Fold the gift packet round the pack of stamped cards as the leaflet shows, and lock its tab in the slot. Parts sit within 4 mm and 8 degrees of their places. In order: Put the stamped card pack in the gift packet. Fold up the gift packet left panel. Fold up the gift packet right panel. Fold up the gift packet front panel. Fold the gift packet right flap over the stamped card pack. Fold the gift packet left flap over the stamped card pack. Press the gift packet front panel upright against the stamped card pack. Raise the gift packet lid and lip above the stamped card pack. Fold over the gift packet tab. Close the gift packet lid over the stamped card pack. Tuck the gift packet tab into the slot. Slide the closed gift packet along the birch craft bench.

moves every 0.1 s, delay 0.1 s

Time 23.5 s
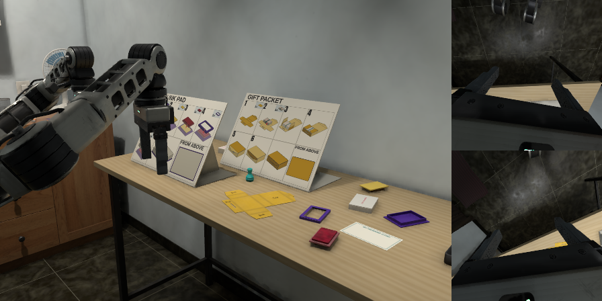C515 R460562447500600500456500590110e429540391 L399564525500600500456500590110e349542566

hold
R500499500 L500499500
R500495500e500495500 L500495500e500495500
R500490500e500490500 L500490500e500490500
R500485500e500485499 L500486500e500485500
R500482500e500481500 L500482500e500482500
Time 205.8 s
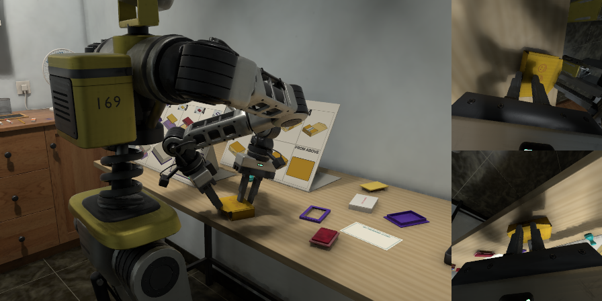C515 R493607496547587518463500593016e534534471 L511608503472595489411470466022e479520549

R498499499
R497500499
R497500499
R498501499
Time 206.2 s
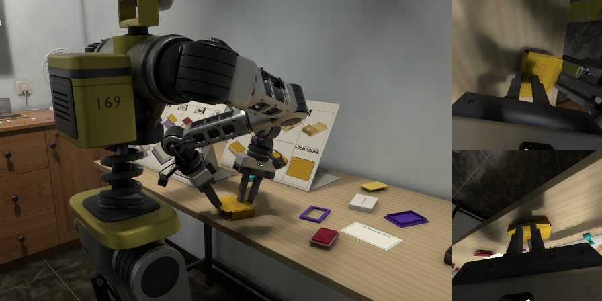C515 R492606495546587519463500593016e533535471 L511608503472595489411470466022e479520549

R499502500
R499502500
R500502500
hold
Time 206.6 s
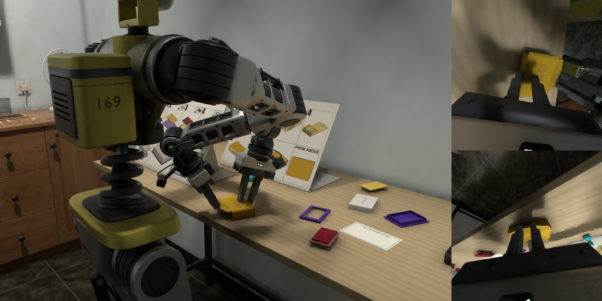C515 R491607495546587519463500593016e533535471 L511608503472595489411470466022e479520549

hold
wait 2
R501501500
R501501501
R501502501
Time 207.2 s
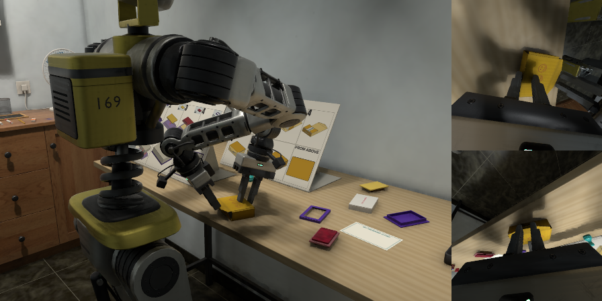C515 R492607495546587519463500593016e533535471 L511608503472595489411470466022e479520549

R501502501
R501502500
R501502500
R500503500
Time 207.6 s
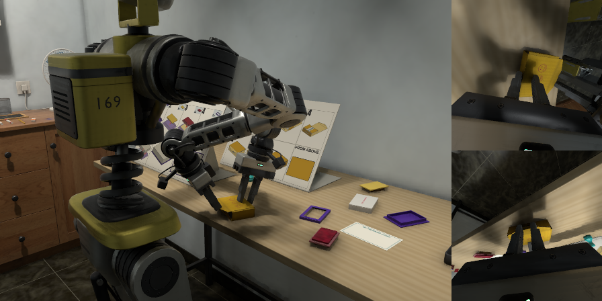C515 R492608496546587519463500593016e533536471 L511608503472595489411470466022e479520549

R500503500
R500502500
R500502500
R500502500
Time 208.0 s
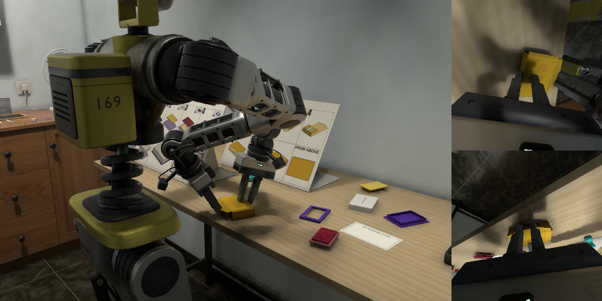C515 R492609496547587519463500593016e533536471 L511608503472595489411470466022e479520549

hold
hold
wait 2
R501502500
hold
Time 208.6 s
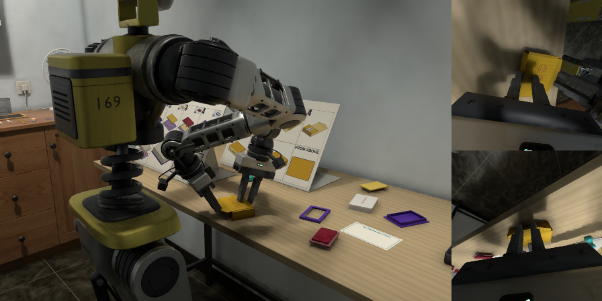C515 R492609496547586519463500593016e533536471 L511608503472595489411470466022e479520549

R502502501
hold
hold
R503502501
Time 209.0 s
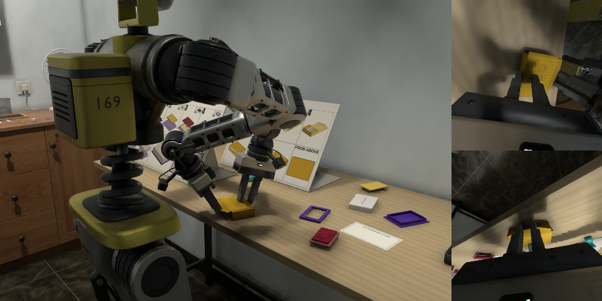C515 R492609496546587519463500593016e533536471 L511608503472595489411470466022e479520549

hold
R504502501
hold
R504502501
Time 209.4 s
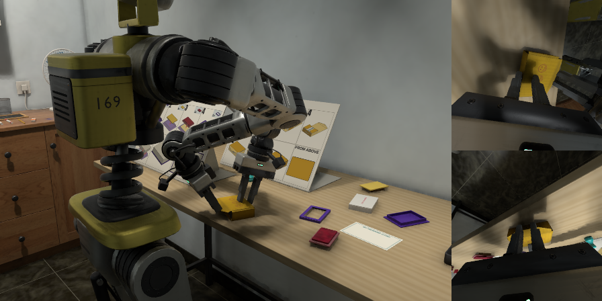C515 R493609496546587519463500593016e533536471 L511608503472595489411470466021e479520549

hold
L500501500
hold
hold
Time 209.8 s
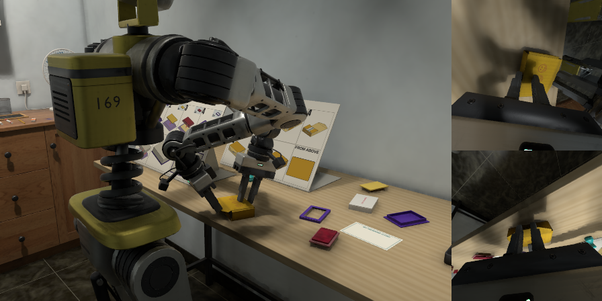C515 R493609496546587519463500593016e533536471 L512608503472595489411470466021e479520549

R503502501
hold
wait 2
R504502502
hold
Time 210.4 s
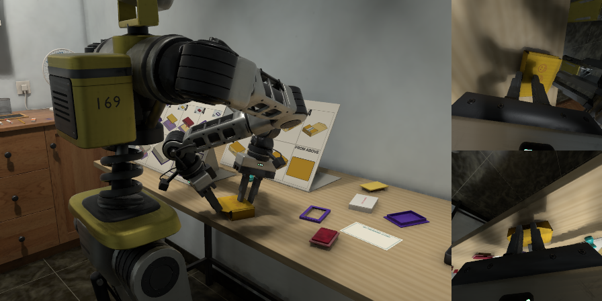C515 R493609496546587519463500593016e533536471 L512608503472595489411470466021e479520549

hold
R504503502
hold
hold
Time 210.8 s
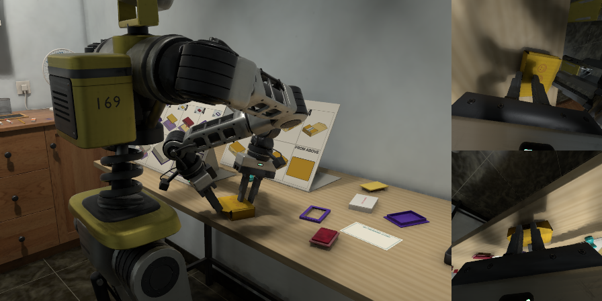C515 R493609496546587518463500593016e533536471 L512608503472595489411470466021e479520549

R505502502
hold
R505503502
hold
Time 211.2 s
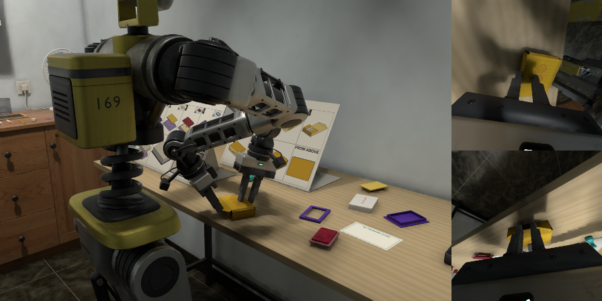C515 R493609496546587518463500593016e534535471 L512608503472596489411470466021e479520549

L498502499
hold
hold
L498501499
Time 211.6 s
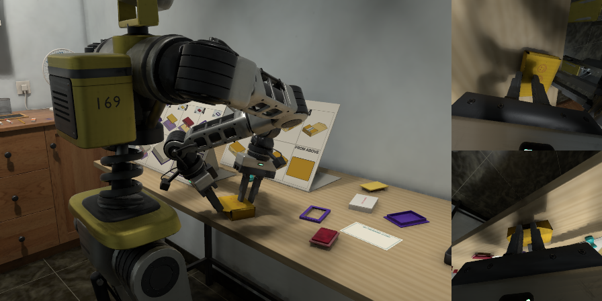C515 R494609496546587519463500593016e534535471 L512608503473596489411471466021e479520549

hold
hold
hold
hold
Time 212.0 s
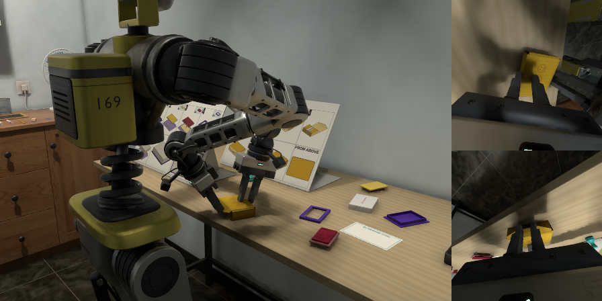C515 R494610496546587518463500593016e534536471 L512608503473596489411471466022e479520550

hold
L499502500
R503501501
R503502501
hold
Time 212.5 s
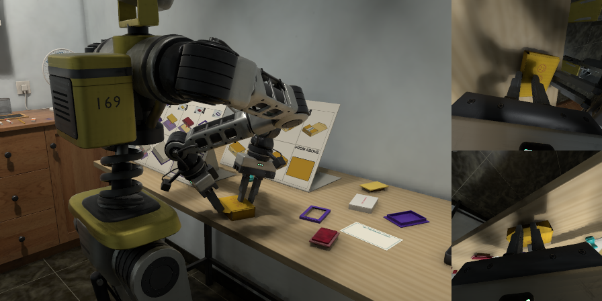C515 R494610496546587519463500593016e534535470 L512608503473596489411471466022e479520550

L498501499
R502502501
hold
hold
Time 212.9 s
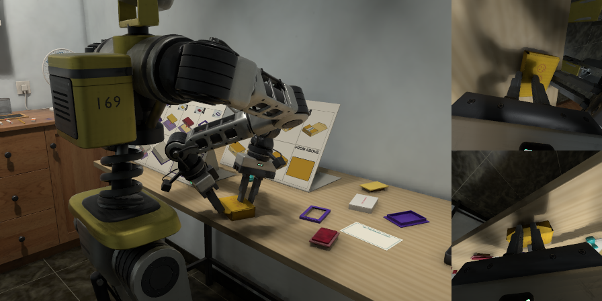C515 R494610497546587518463500593016e534536470 L512608503473596489411471466022e479520550

R502502500 L499502499
hold
hold
R502502501 L498501499
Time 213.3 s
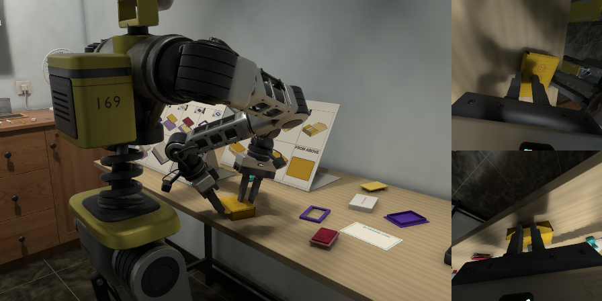C515 R494610497546587519463500593016e534536470 L512608503472596489411470466022e479520549

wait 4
L498502499
hold
hold
L498501499
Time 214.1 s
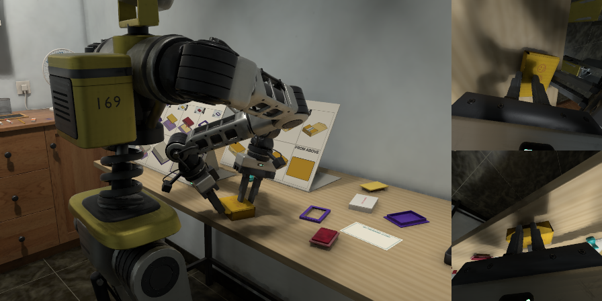C515 R495611497546587519463500593016e534536470 L512608503473596489411471466022e479520549

L497501499
hold
L497502499
hold
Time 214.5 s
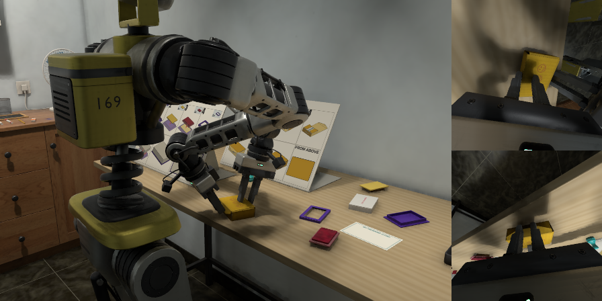C515 R495611497546587519463500593016e534536470 L512608503473596489411471466022e479520550

L497501499
hold
L497502499
hold
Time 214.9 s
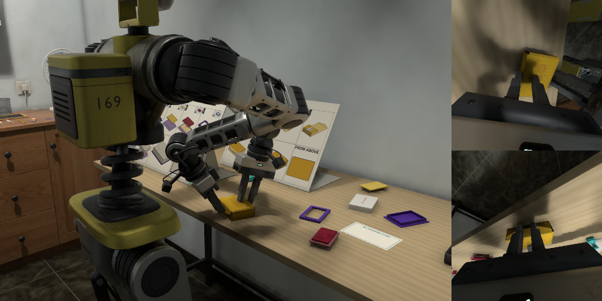C515 R495611497546587518463500593016e534536470 L512608503473596489411471466022e479520550

hold
hold
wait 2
L497501499
hold
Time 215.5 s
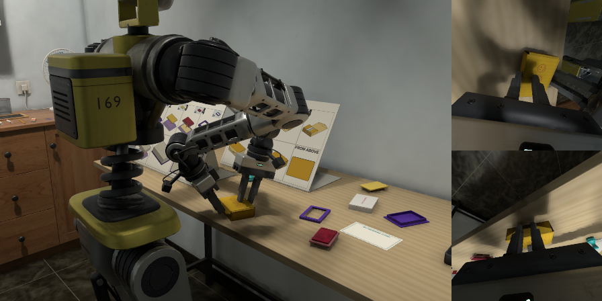C515 R495611497546587518463500593016e534536470 L512608503473596489411471466022e479520550

R503500501
L498502499
hold
R503500501
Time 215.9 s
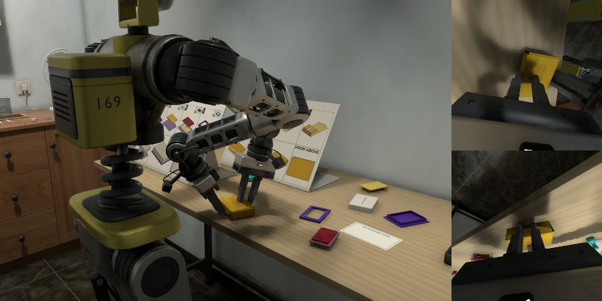C515 R495611497546587518463500593016e534536470 L511608503473596489411471466022e479520550

L498501499
R504500501
hold
R504500502 L498502499
R504500502
hold
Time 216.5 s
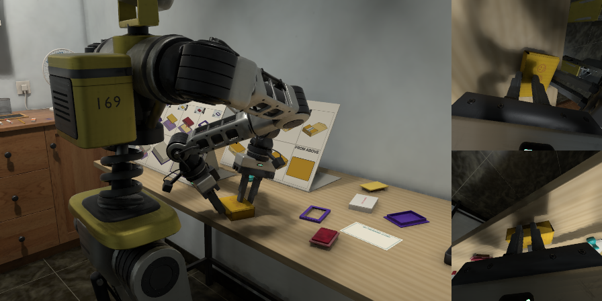C515 R495611497546587518463500593016e534535470 L511608503473596489411471466022e479520550

hold
hold
L497501499
hold
R500500500500500500500 L497502499
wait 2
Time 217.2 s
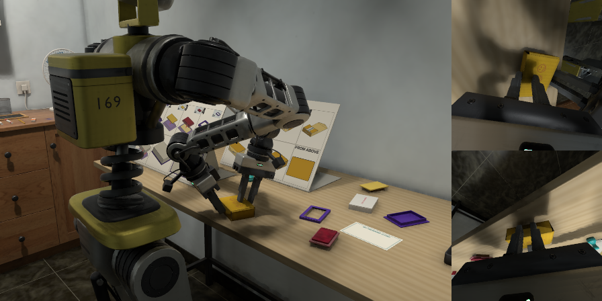C515 R495611497545587518463500593016e535536470 L511608503473596489411471466022e479520550

hold
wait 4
R500500500
R499500500 L498501499
R499500499
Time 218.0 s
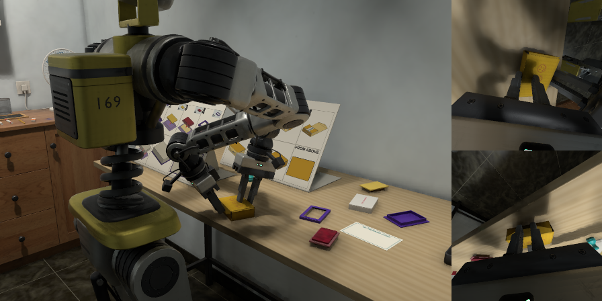C515 R494611496545587518463500593016e534536470 L511608503473596489411471466022e479520550

R498500499
R498500499
R497500499
hold
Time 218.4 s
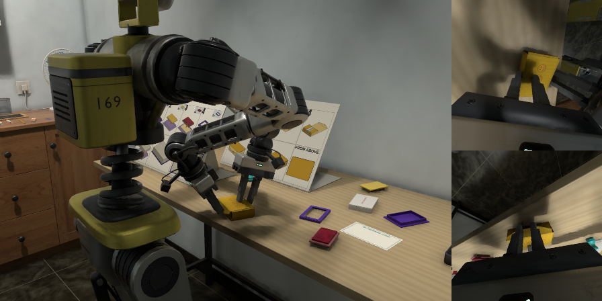C515 R493611496546587518463500593016e534536470 L511608503472595489411470466022e479520550

R498501499
R498501499
hold
hold
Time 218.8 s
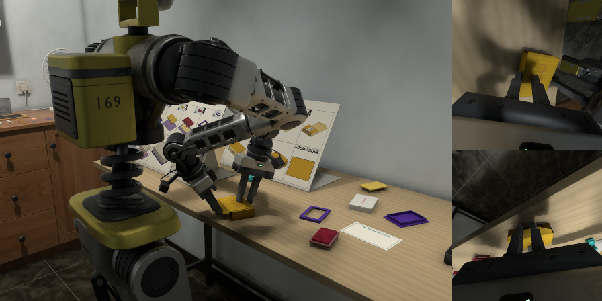C515 R493611496546587518463500593016e533536471 L511608503472595489411470466022e479520550

hold
R501500500
R502500501
R504500502
R505501502
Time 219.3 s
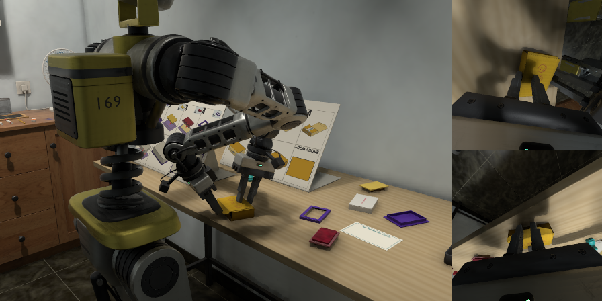C515 R493611496545587518462500593016e534536470 L511608503472595489411470466022e479520550

R504501502
R503500501
R503500501
hold
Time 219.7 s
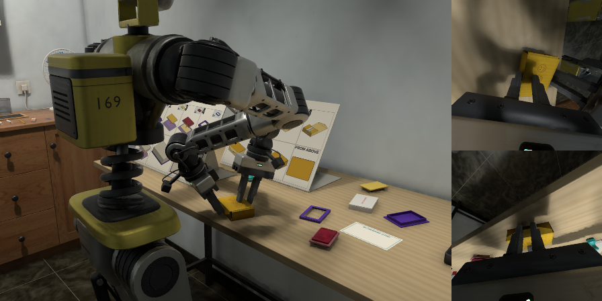C515 R494611496545587518463500593016e534536470 L511608503472595489411470466022e479520550

R503501501
hold
R504500502
hold
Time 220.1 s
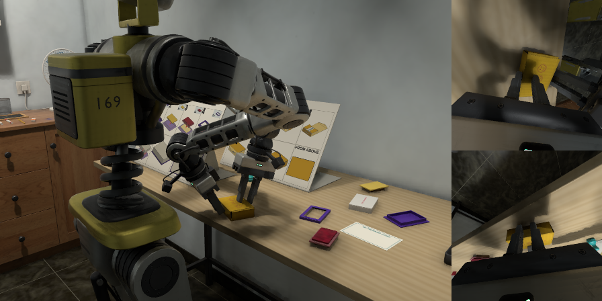C515 R494611496545587518462500593016e534536470 L511608503472596489411470466022e479520550

hold
R504501501 L498502499
hold
hold
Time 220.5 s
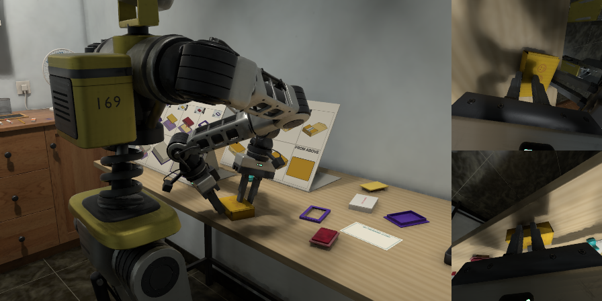C515 R495611497545587518462500593016e535535470 L511608503473596489411471466022e479520550

R504500502 L498501499
hold
hold
R504500501
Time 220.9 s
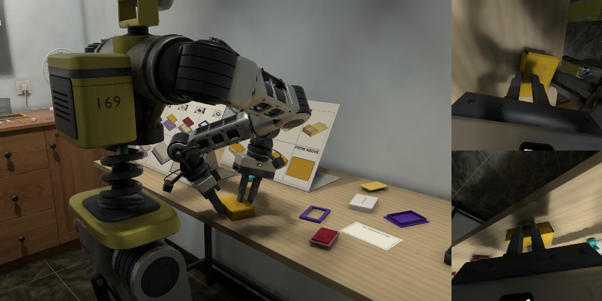C515 R495611497545588518462500593016e535535470 L511608503473596489411471466022e479520550

L498502499
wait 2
L497501499
R504501502
L497502499
hold
R504500501
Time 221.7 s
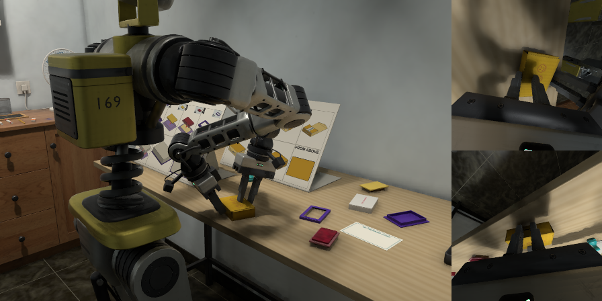C515 R495611497545588518462500593016e535535470 L512608503473596489411471466022e479520550

hold
hold
R505500502
L497501499
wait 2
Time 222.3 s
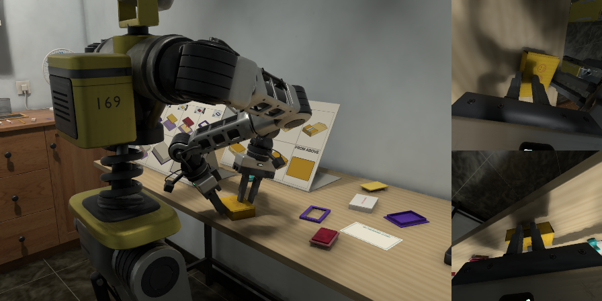C515 R495612497544588518462500593016e535535470 L512608503473596489411471466022e479520550

L497502498
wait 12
L496501498
hold
hold
L497502498
hold
hold
R505500502
hold
hold
R504499501
hold
R504500502
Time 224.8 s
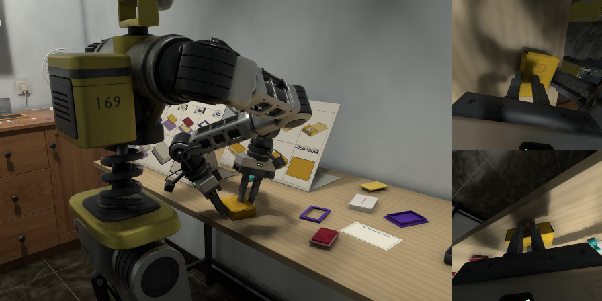C515 R496612497544588518462500593016e535535469 L512608503473596490411471466022e479520550

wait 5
R504500501
R503499501
hold
R502500501
R501500500
hold
R500500500
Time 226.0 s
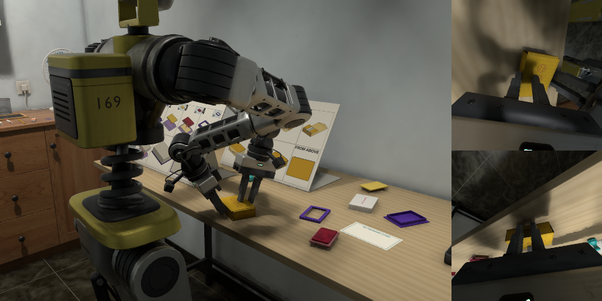C515 R496611497545587518463500593016e535535470 L512608503473596489411471466022e479520550

R500500500 L497501499
R499500500
hold
R499500500
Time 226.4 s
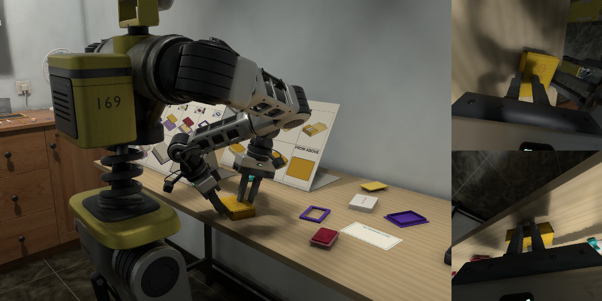C515 R495611497545587518463500593016e535535470 L511608503473596489411471466022e479520550

hold
R499500499
hold
R499501499
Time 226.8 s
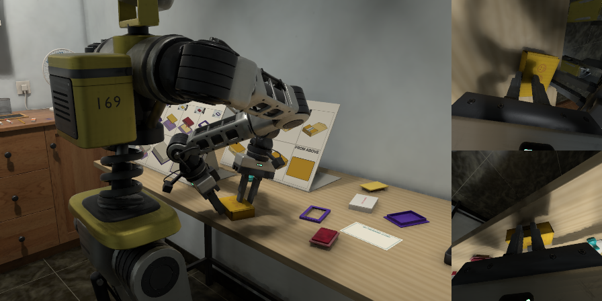C515 R495611497546587518463500593016e534536470 L511608503472595489411470466022e479520550

hold
R499500500
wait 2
R499500500
hold
R498500499
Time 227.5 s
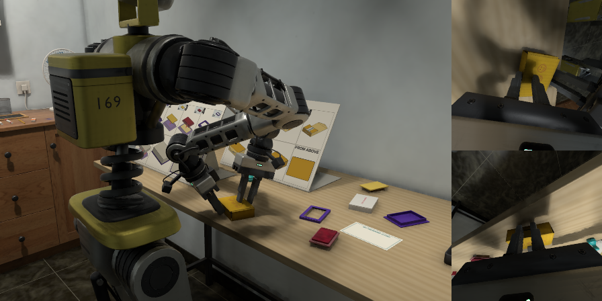C515 R494611496546587518462500593016e534536470 L511608503472595489411470466022e479520550

R497500499
R496500498
R496500498
R496499498
